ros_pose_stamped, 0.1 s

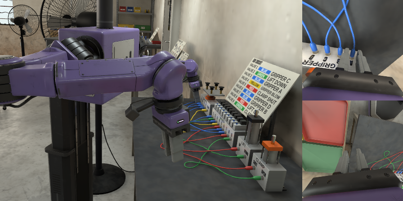R 427 -359 213, 14 14 -98, -70 72 0, 23. L 326 675 49, 26 11 -96, -39 92 0, 23. Base. Camera 554 -975 541, -29 91 -30, 95 32 5
right_pose: {position: {x: 0.4266, y: -0.3593, z: 0.2130}, orientation: {x: -0.375, y: 0.922, z: 0.038, w: 0.091}}
right_gripper: {position: 0.0231}
left_pose: {position: {x: 0.3264, y: 0.6753, z: 0.0485}, orientation: {x: -0.198, y: 0.970, z: 0.028, w: 0.138}}
left_gripper: {position: 0.0226}
base: {forward: 0.0000, left: 0.0000, turn_left: 0.000}

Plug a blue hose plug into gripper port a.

right_pose: {position: {x: 0.4260, y: -0.3599, z: 0.2131}, orientation: {x: -0.375, y: 0.922, z: 0.038, w: 0.091}}
left_pose: {position: {x: 0.3110, y: 0.6700, z: 0.0764}, orientation: {x: -0.189, y: 0.972, z: 0.027, w: 0.138}}
base: {forward: 0.0001, left: 0.0000, turn_left: -0.001}
